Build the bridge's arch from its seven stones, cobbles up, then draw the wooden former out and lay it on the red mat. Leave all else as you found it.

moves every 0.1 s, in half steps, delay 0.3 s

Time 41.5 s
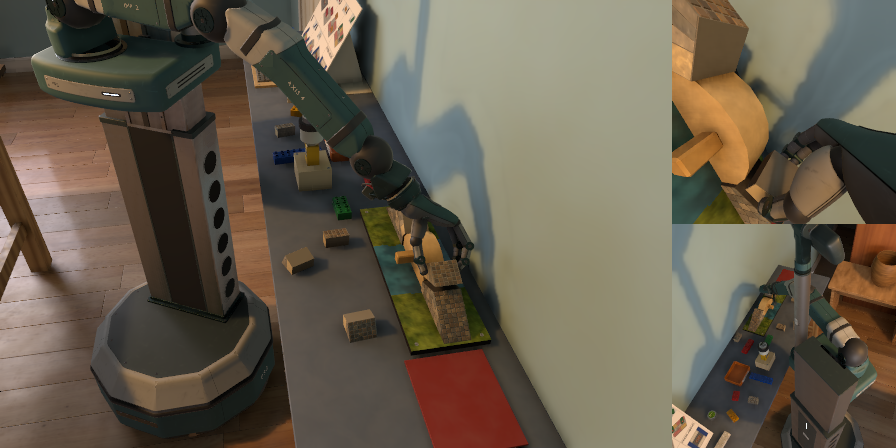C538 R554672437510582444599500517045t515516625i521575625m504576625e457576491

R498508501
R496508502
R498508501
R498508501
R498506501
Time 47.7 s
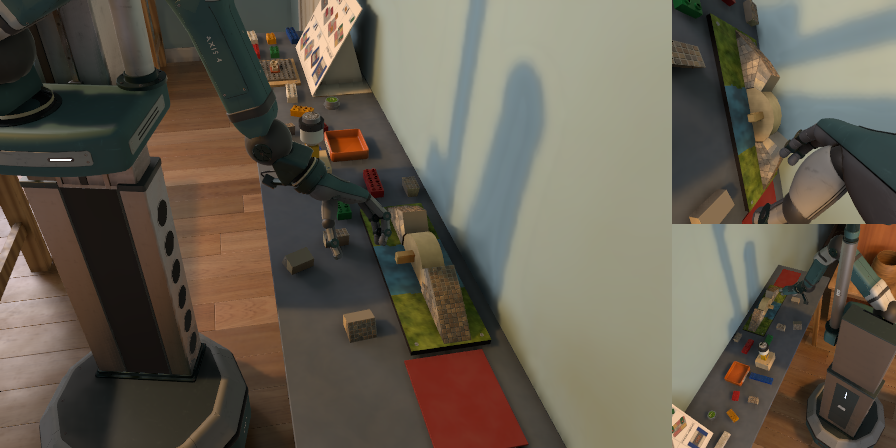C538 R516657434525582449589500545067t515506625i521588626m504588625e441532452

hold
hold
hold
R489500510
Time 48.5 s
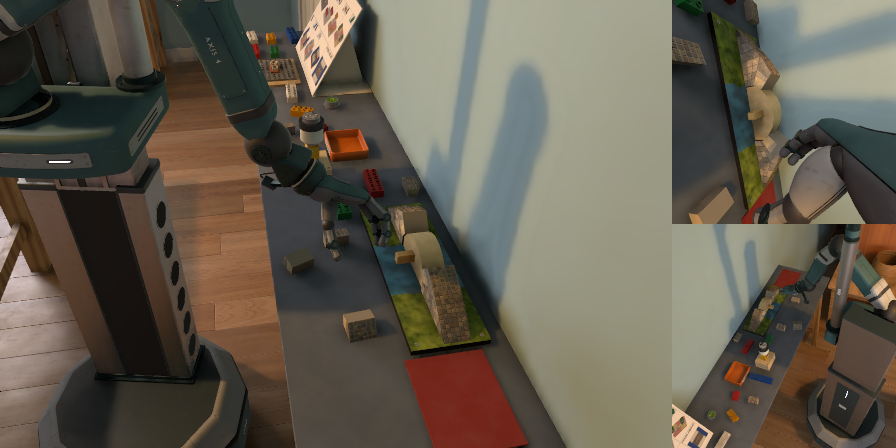C538 R516657433525582449589500545067t515506625i521588626m504588625e441531451

R437514561506494501500
R437524563507494503500
R439532560507494503500
R444546554505494503500
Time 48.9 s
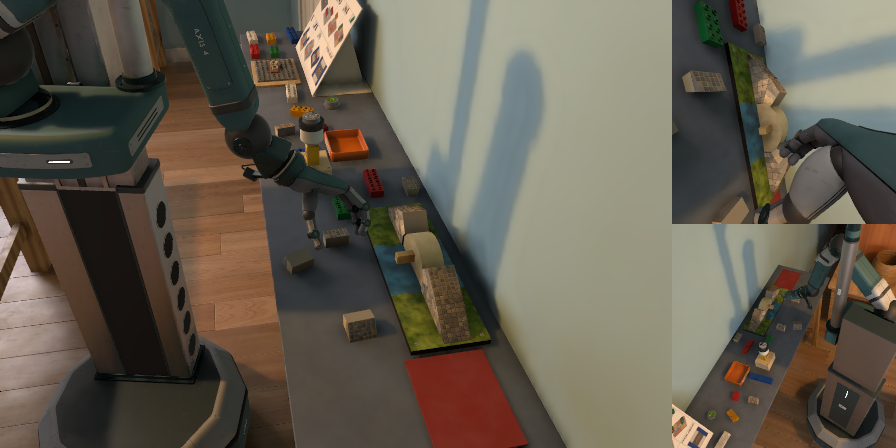C538 R506657442527584452588499548067t515506625i521588626m504588625e439528455

R450560544505494503500
R465568532503496504500
R479568522503498504500
R490564514
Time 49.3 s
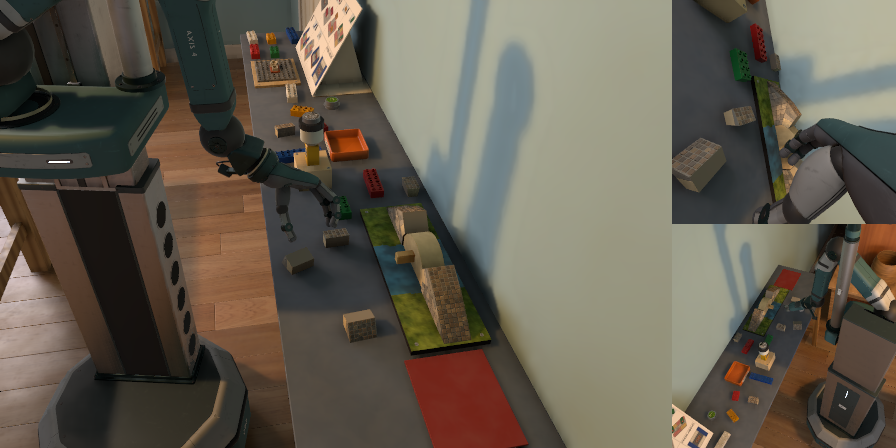C538 R494664454527586457586499551067t515506625i521588626m504588625e441530460

R493556509500498502500
R497544505
R498534502
R500524502
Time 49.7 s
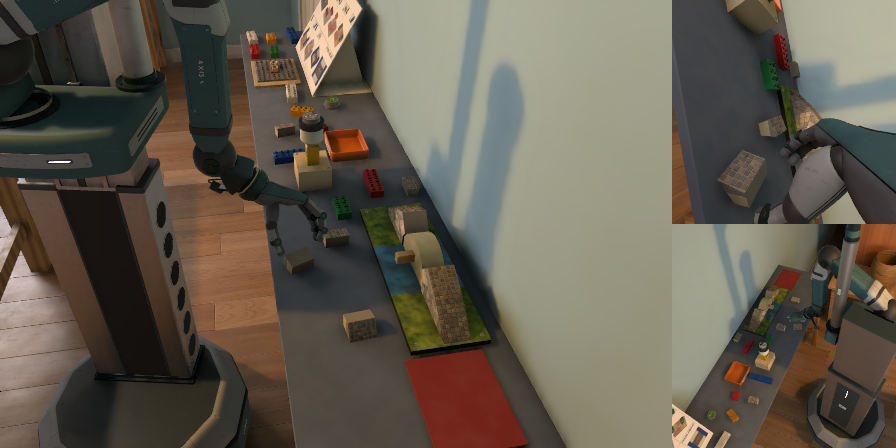C538 R488677459526587459585500553067t515506625i521588626m504588625e448541462

R500516502
hold
R498502500
hold
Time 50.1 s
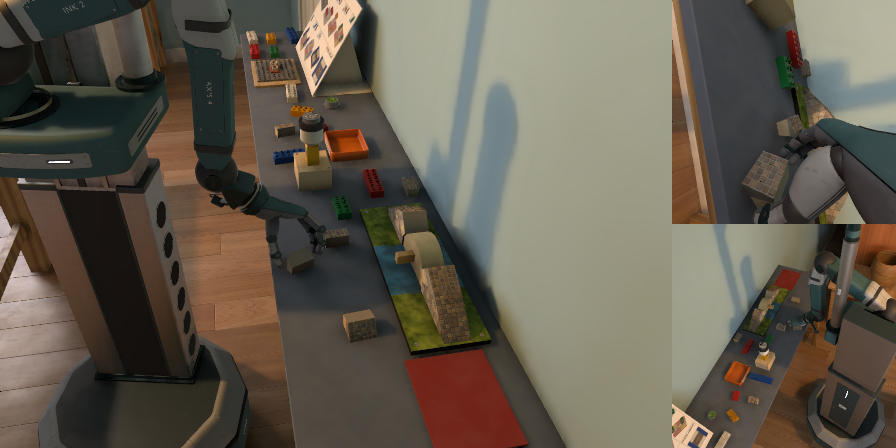C538 R488685460526587459584500554067t515506625i521588626m504588625e451549463

hold
Rt500503500i500496500m501495500
hold
Rt500503500m500495500
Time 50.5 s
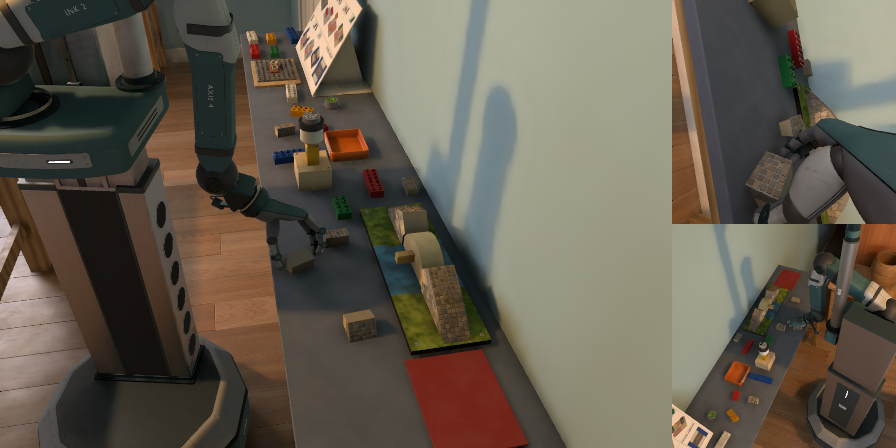C538 R488686460526587459584500554067t515506625i521588626m504588625e452550463

Rt500503500i500496500m500495500
Rt500503500i500496500m500495500
Rt500504500i500496500m500495500
Rt500504500i500495500m500495500
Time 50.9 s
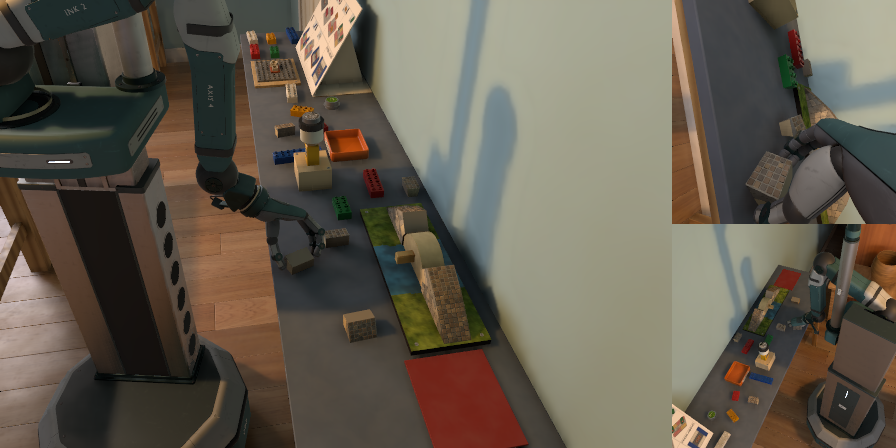C538 R488686460526587459584500554060t515509625i521584626m504583625e452550463

Rt500504500i500495500m500495500
Rt500499500i500495500m500495500
Ri500494500m500499500
Ri500494500
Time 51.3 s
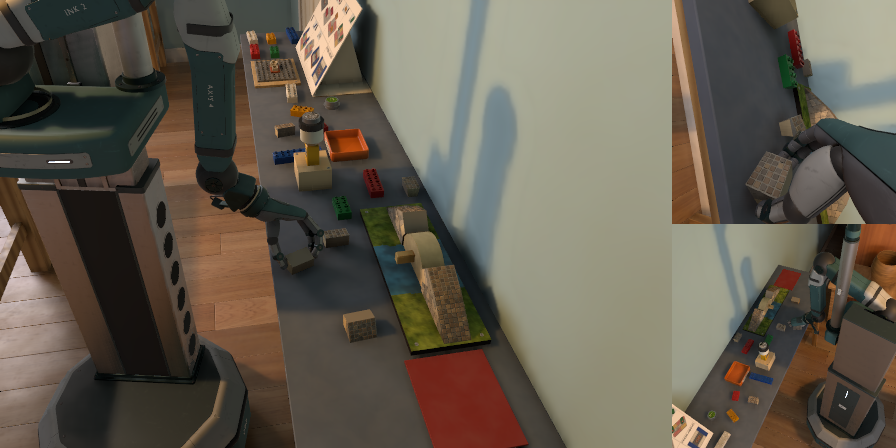C538 R488686460526587459584500554050t515512625i521579626m504576625e452550463

Ri500497500
Rt501509499i500496499m500496499
Rt501517498i500492498m500494498
Rt501523497i500488497m500492498
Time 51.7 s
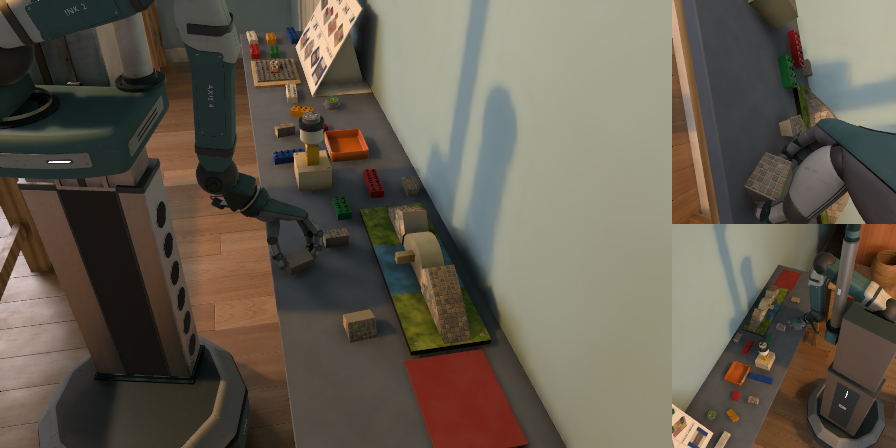C538 R488686460526587459584500554049t515510625i521573626m504575626e452550463

R500498500t501521497m500493498
R500490500t501522496i499486497m500492498
R500478500
R504460501
R511446502
R517440505502500500500
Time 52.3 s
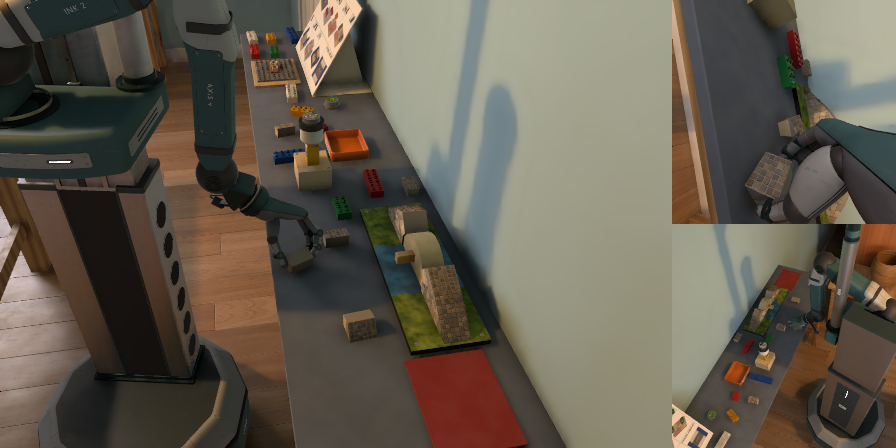C538 R488685460526587459584500554045t515513624i521573625m504573625e451549463

R524438508
R532440511
R540444512500498500500
R547450513502498500500
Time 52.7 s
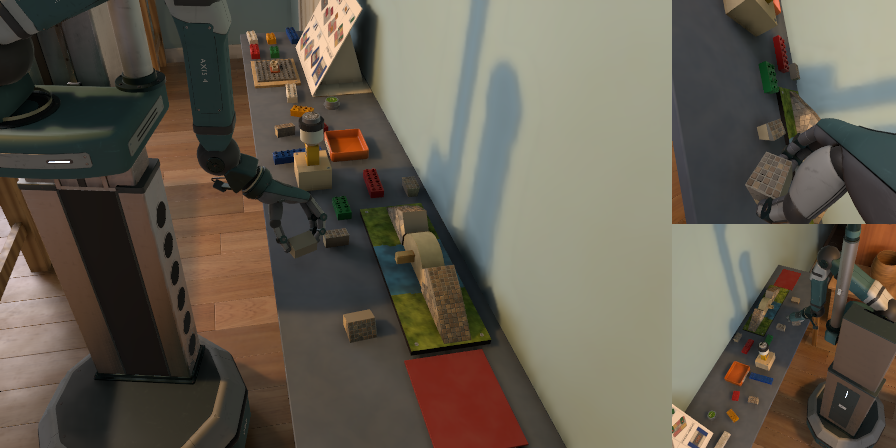C538 R491674461526588459584500554045t515514624i521573625m504573625e447540463

R549454514
R547460513
R540470512
R528482510500498500500
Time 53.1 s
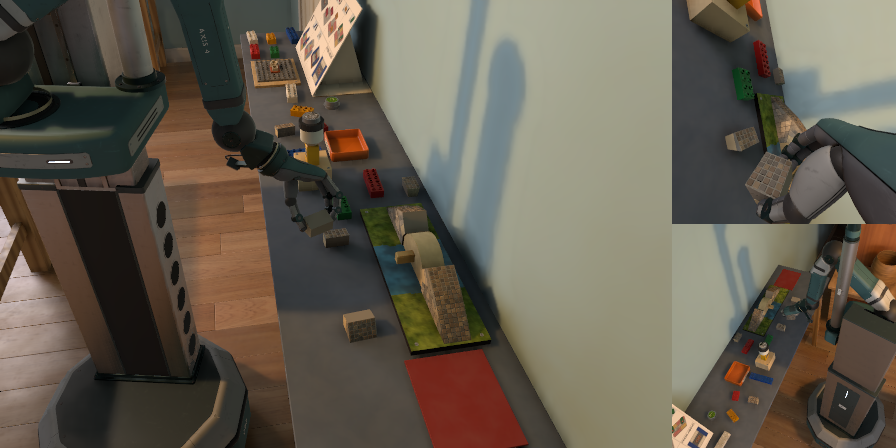C538 R499663463527588461584499555045t515514624i521573625m504573625e441531465

R517488507
hold
R502496502
hold
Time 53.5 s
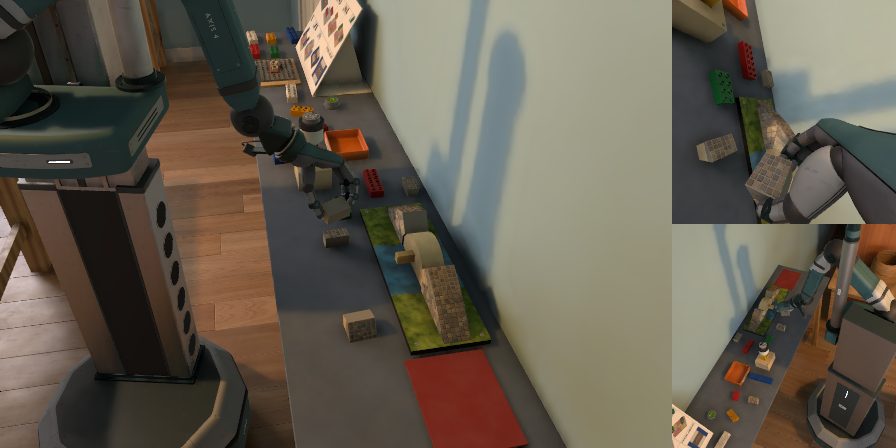C538 R506658465527588461583499556045t515514624i521573625m504573625e439528466

hold
hold
B505500503
B514500509
B526500516
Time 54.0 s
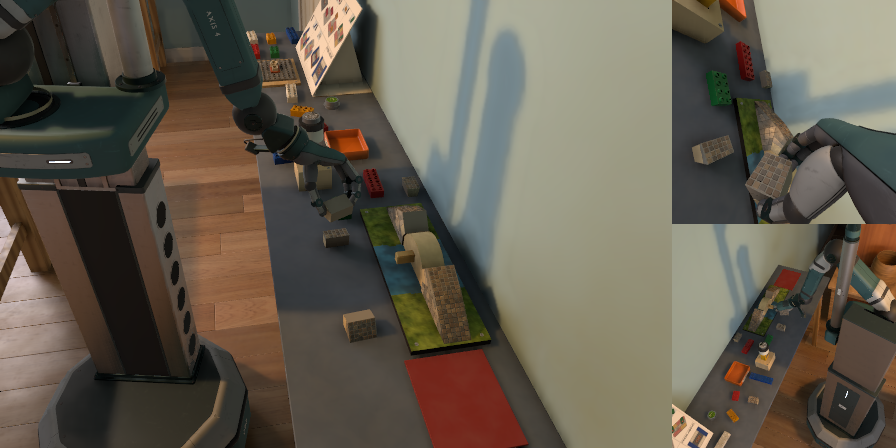C538 R507657466527588461583499556045t515514624i521573625m504573625e439527466

Rt500521497i500486497 B536501523
B545501530
B553502535
R500500500 B560502538
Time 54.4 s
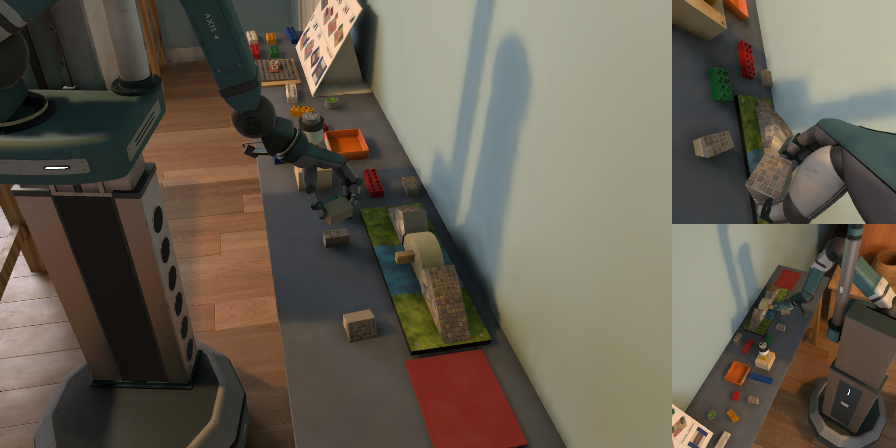C538 R507657462528588462582499558045t515514624i521573625m504573625e439527462

R500500500 B565503542
B569503544
B572503546
B573503545
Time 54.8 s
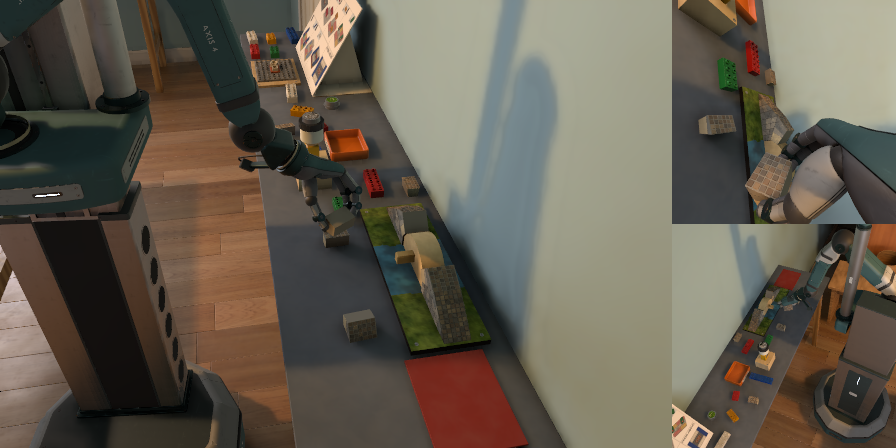C538 R508657454532588465575499566045t515513624i521573625m504573625e440527447

B571503545
B568503543
B564503541
B558502537
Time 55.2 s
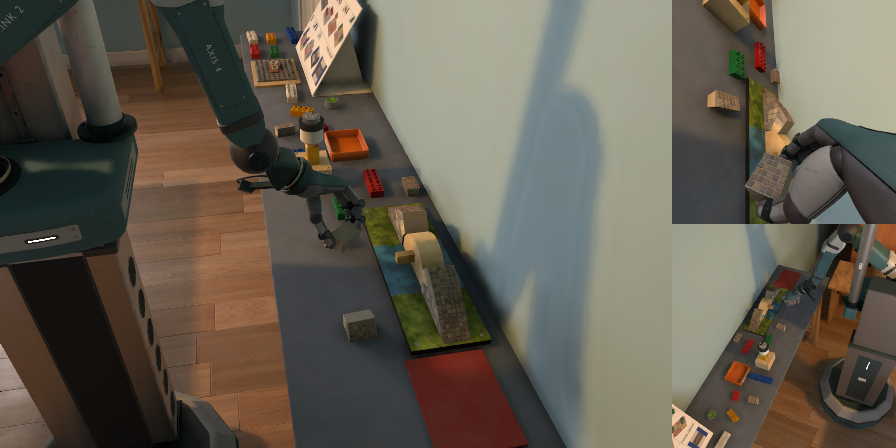C538 R510657442536588470566499575045t515513624i521573625m504573625e443528427

B551502531
B543501526
B533501521
B522501514
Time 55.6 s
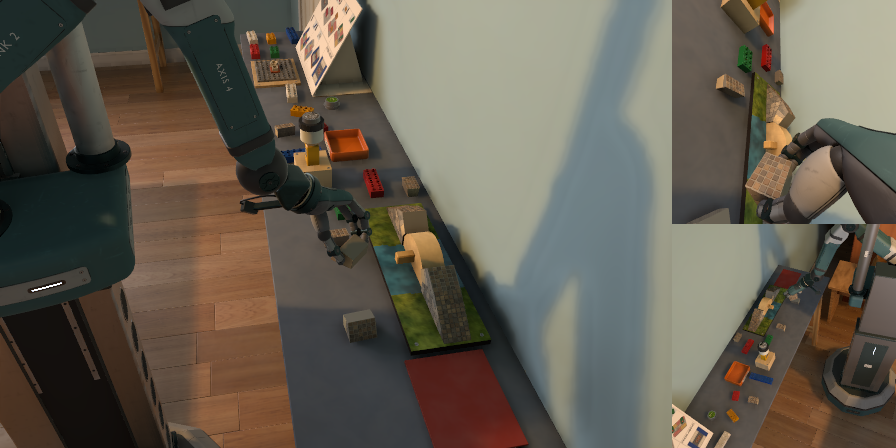C538 R513658433539588474557499582045t515513624i521572625m504573625e449528410

R498498499 B512501508
hold
hold
R500500500
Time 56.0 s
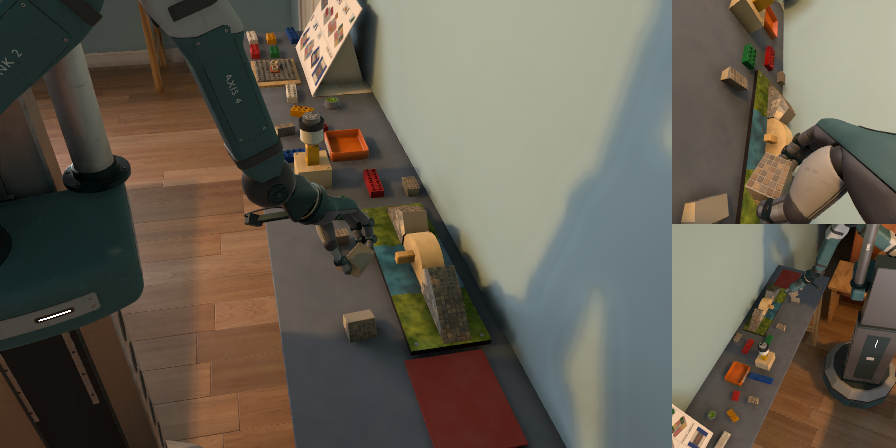C538 R515658428541588477552499585045t515513624i521572625m504573625e453528400

hold
hold
R500498500 B500500500
R504498509503502503500
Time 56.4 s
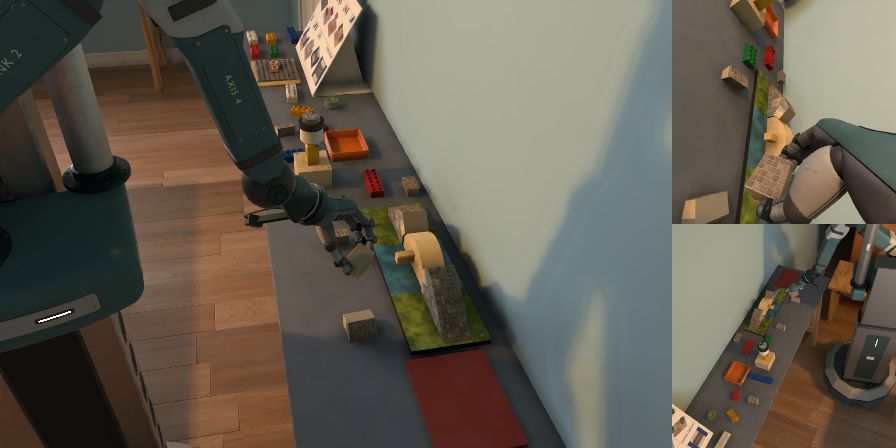C538 R515658428541588476552499585045t515513624i521572625m504573625e453527399

R512494518507506504500
R520492531510510507500
R527488543514512510500
R532488549518516511500
R533490551517518513500
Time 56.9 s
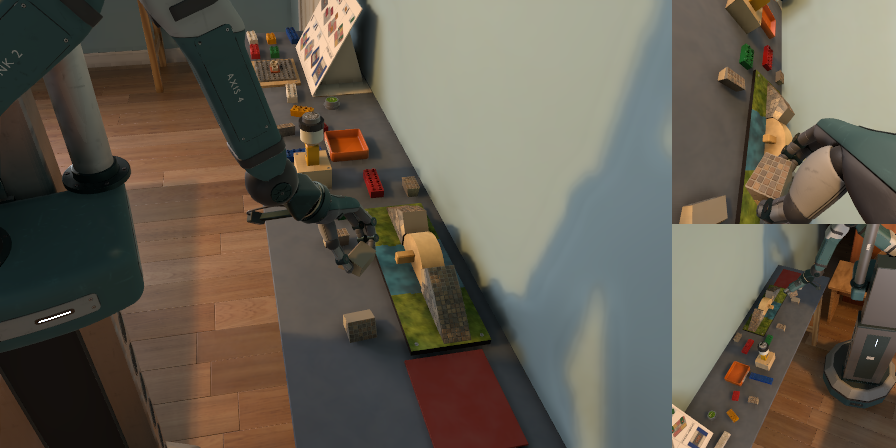C538 R516657430539589477554498584045t515513624i521572625m504573625e453528400

R536490550517518513500
R536490550517520513500
R536492548520520512500
R535494545518520511500
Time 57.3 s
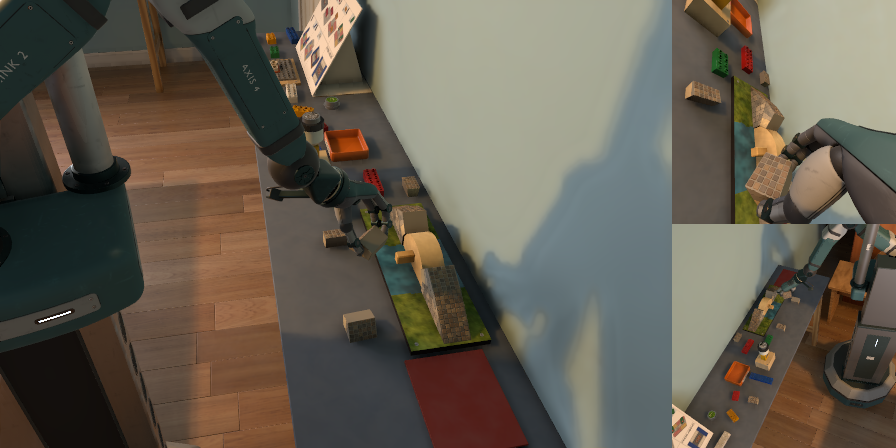C538 R522655439529594484563494578045t515513624i521572625m504573625e453530402

R534494541517520513500
R535496539517520513500
R533500536518520511500
R534502535516520511500
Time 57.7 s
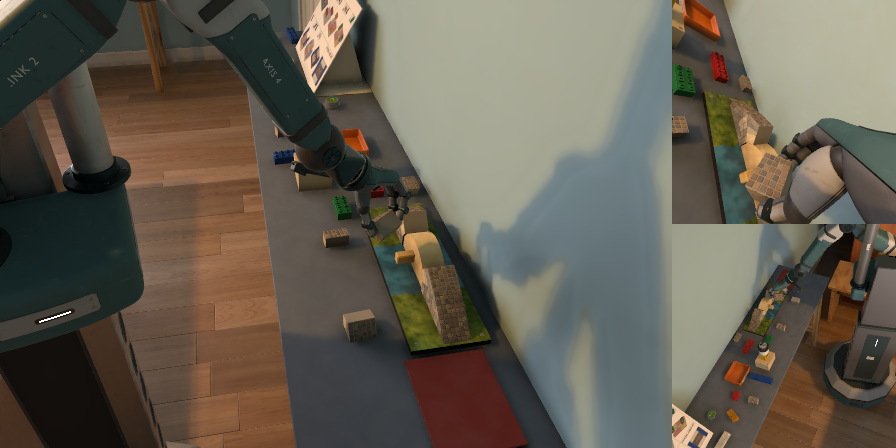C538 R529654449519598492574491567045t514513624i521572625m504573625e455534405

R533502530515522513500
R531504530516522511500t502522497
R528508525516522511500
R527510522516522511500
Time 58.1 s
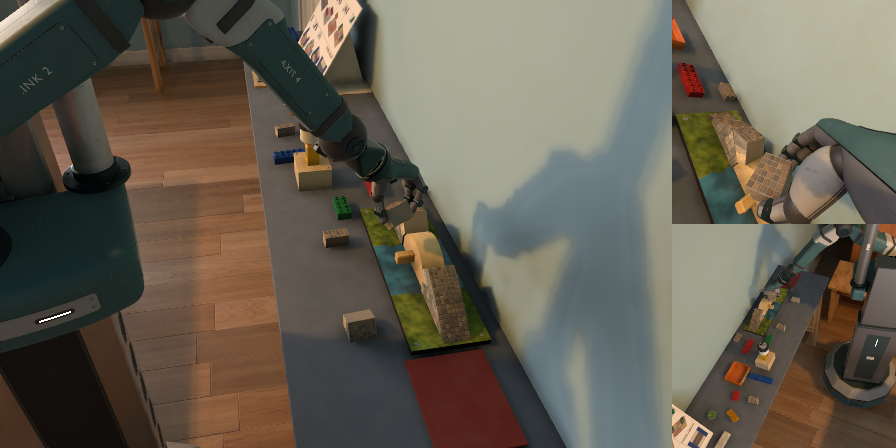C538 R536654457509600501584492554045t514513624i521572625m504573625e458539407

R526510520516522511500
R524514517516522511500
R519516514516522511500
R518518511514520508500
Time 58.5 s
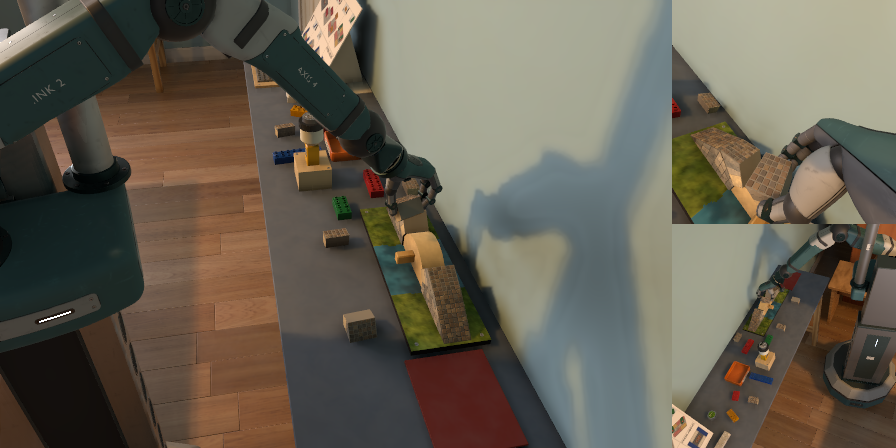C538 R542656463501599512592494540045t515513625i521572625m504573625e461546409

R514520508512516508500
R513522506509514507500
R510524507
R509528507
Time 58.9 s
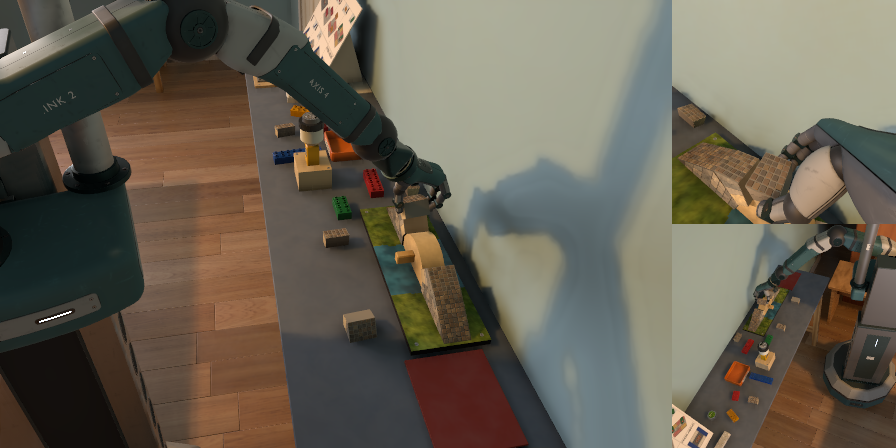C538 R546659467496597522597498525045t515513625i521572625m504573625e463552410

R503524503
R502516501
hold
hold
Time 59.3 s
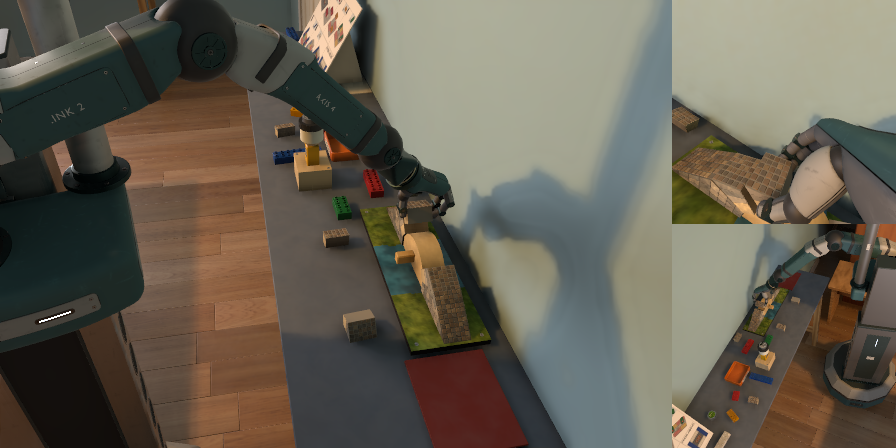C538 R549664469494596526598501519045t515513625i521572625m504573625e465559411

hold
R498500499
hold
hold
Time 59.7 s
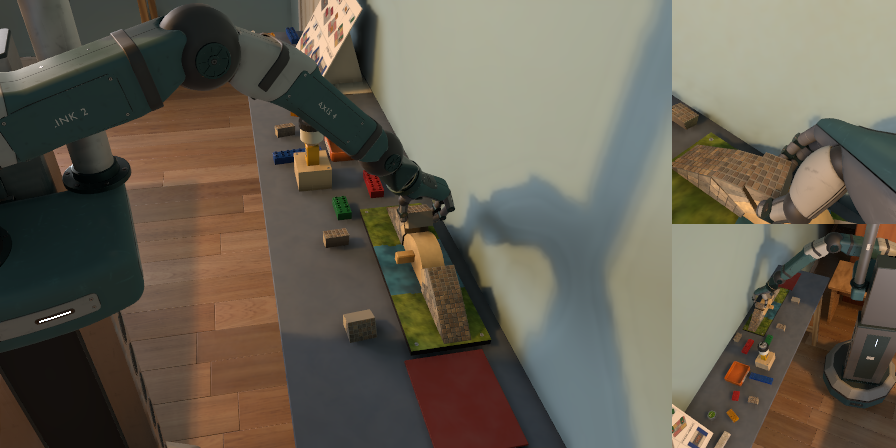C538 R549667469495596526598500519045t515513625i521572625m504573625e465561411

R500502500
R500506500
R500508500
R500508500
R500508500
R500508500
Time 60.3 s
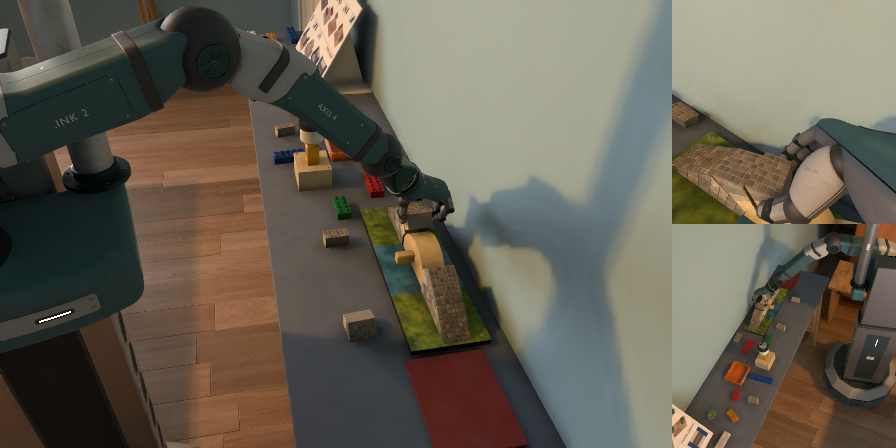C538 R549668469495596526598500519045t515513625i521572625m504573625e465561411

R500506500
R502504501
R502504501
Rt503522497
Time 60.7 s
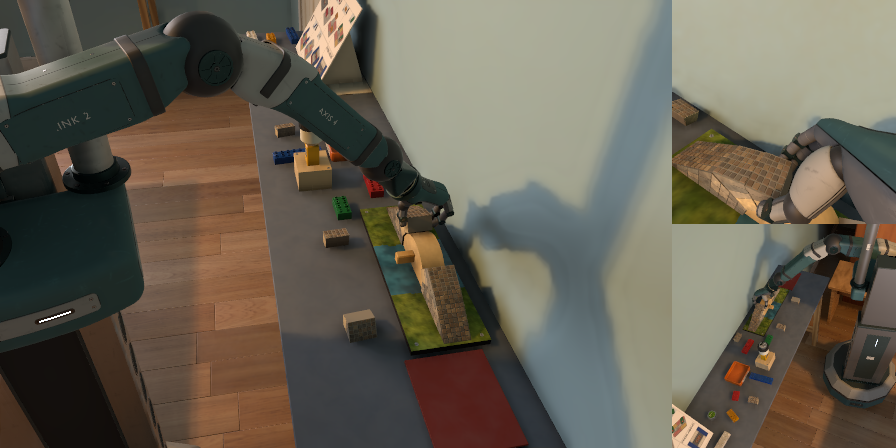C538 R549670469495596526598500519045t515513625i521572625m504573625e466563411

R498502499
hold
hold
hold
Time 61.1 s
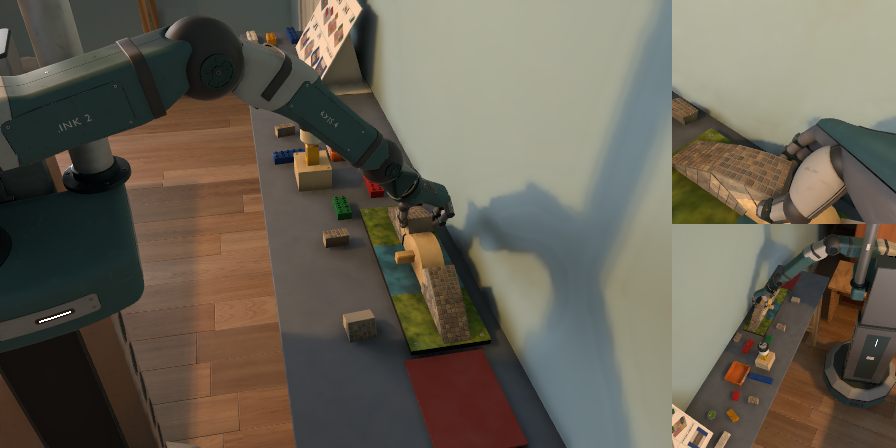C538 R549670469495596526598500519045t515513625i521572625m504573625e466564412

Rt501511499i500493499m500496500
Rt499500500i500499500m500499500
Rt500498500i500502500m500502500
Rt500496500i500504500m500504500
Rt500492500i500514500m500513500
Rt500491500i500514500m500513500
Rt500497500i500510500
Ri500503500
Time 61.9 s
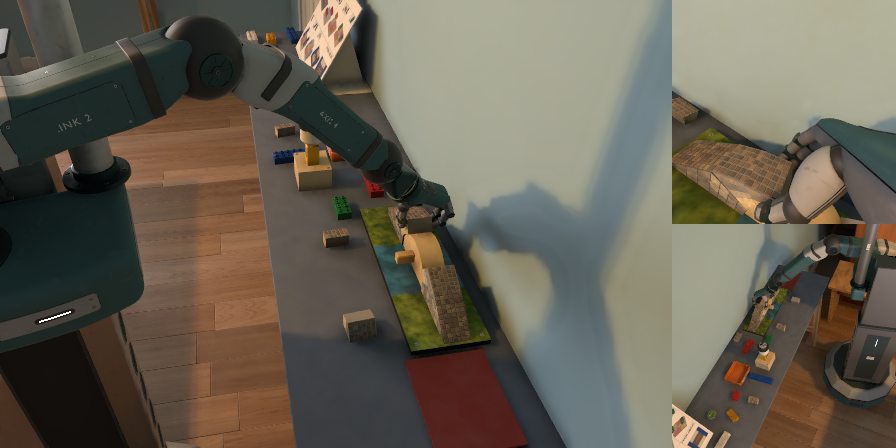C538 R549670469495596526598500519050t516510625i521575626m504575625e466564412

R500496500
R501488498t500502500
R497478497
R495466495
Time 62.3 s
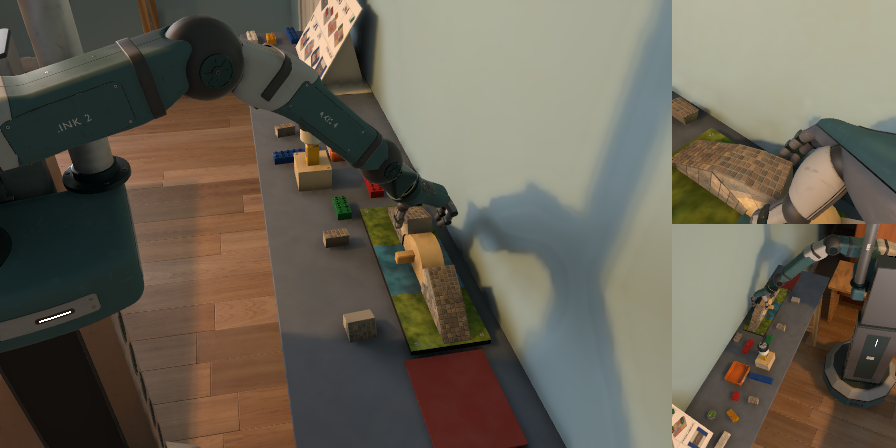C538 R549670469495596526598500519069t516504625i521588626m504587625e466564412

R492456492
R489452488
R485456487
R485466485
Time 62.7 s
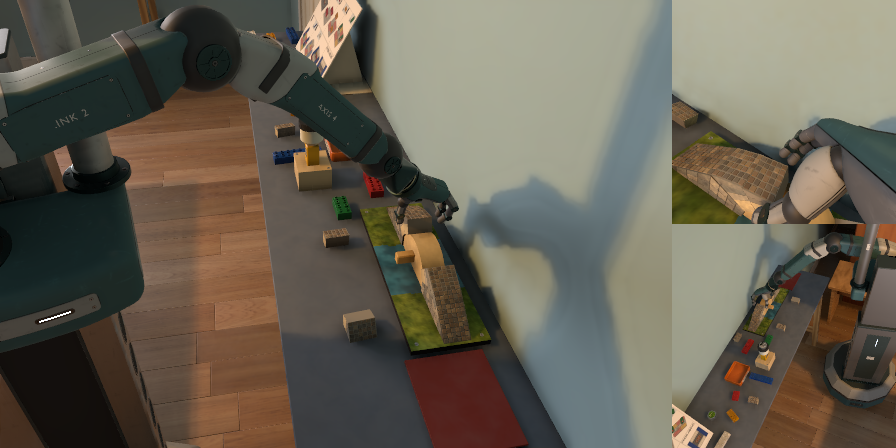C538 R549667468495596526598500519067t516506625i521588626m504588625e465560411

R487476488
R490484491
R493490494
hold
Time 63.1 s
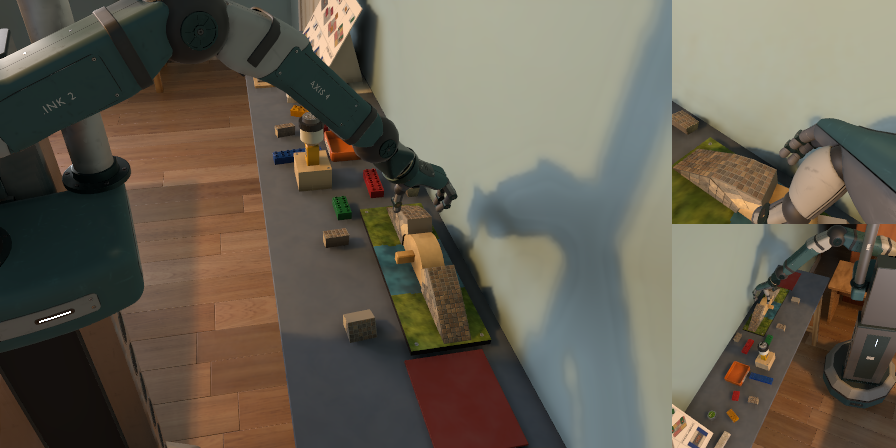C538 R546659466495596526598500518067t516506625i521588626m504588625e463551409

hold
R500500500500500500500
hold
R496498493
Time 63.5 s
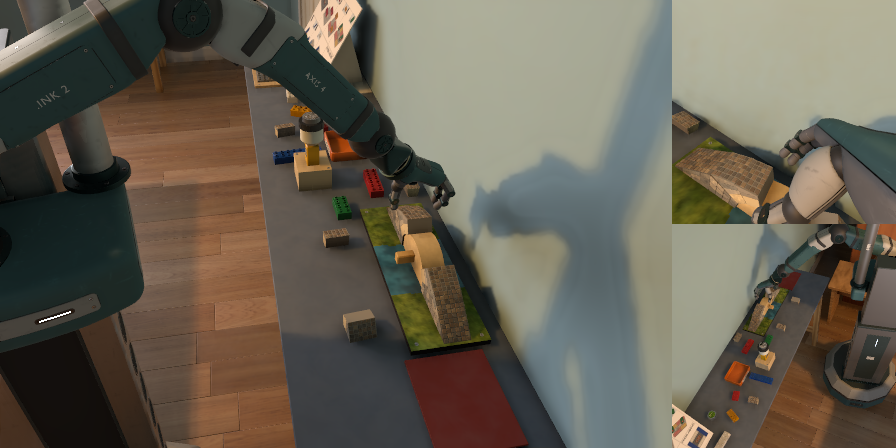C538 R545656464495596526598500518067t516506625i521588626m504588625e462548408

R488496482498500499500
R477492464
R463492446494498498500
R453494431492498498500
R448500421492498500500
